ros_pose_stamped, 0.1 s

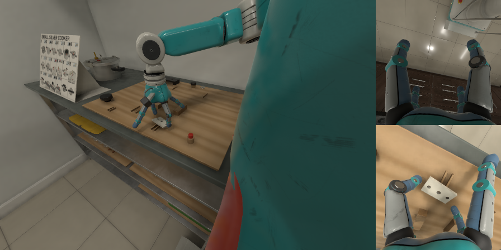R 387 -348 38, -1 0 -100, 93 -37 -1, 83, tips 0 -49 123, 93 0 111, 0 48 123, -96 0 109. L 301 298 151, 0 0 -100, -50 -87 0, 126, tips 0 73 123, 73 0 123, 0 -73 123, -73 0 123. Base. Head -60 38. Camera 119 -75 294, 39 -68 -62, -87 -50 0
right_pose: {position: {x: 0.3875, y: -0.3485, z: 0.0376}, orientation: {x: -0.827, y: -0.562, z: 0.002, w: 0.002}}
right_gripper: {position: 0.0834}
right_thumb: {thumb_x: 0.0000, thumb_y: -0.0486, thumb_z: 0.1232}
right_index: {index_x: 0.0931, index_y: 0.0000, index_z: 0.1113}
right_middle: {middle_x: 0.0000, middle_y: 0.0482, middle_z: 0.1229}
right_ring: {ring_x: -0.0959, ring_y: 0.0000, ring_z: 0.1085}
left_pose: {position: {x: 0.3012, y: 0.2978, z: 0.1512}, orientation: {x: -0.966, y: 0.258, z: 0.000, w: 0.001}}
left_gripper: {position: 0.1261}
left_thumb: {thumb_x: 0.0000, thumb_y: 0.0727, thumb_z: 0.1231}
left_index: {index_x: 0.0728, index_y: 0.0000, index_z: 0.1231}
left_middle: {middle_x: 0.0000, middle_y: -0.0728, middle_z: 0.1231}
left_ring: {ring_x: -0.0728, ring_y: 0.0000, ring_z: 0.1231}
base: {forward: 0.0000, left: 0.0000, turn_left: 0.000}
head: {pan: -1.046, tilt: 0.662}

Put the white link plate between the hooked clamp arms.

right_pose: {position: {x: 0.3872, y: -0.3490, z: 0.0319}, orientation: {x: -0.827, y: -0.563, z: 0.002, w: 0.002}}
right_gripper: {position: 0.0831}
right_thumb: {thumb_x: 0.0000, thumb_y: -0.0484, thumb_z: 0.1232}
right_index: {index_x: 0.0968, index_y: 0.0000, index_z: 0.1077}
right_middle: {middle_x: 0.0000, middle_y: 0.0486, middle_z: 0.1229}
right_ring: {ring_x: -0.0959, ring_y: 0.0000, ring_z: 0.1084}
base: {forward: -0.0002, left: 0.0000, turn_left: 0.000}
head: {pan: -1.044, tilt: 0.663}
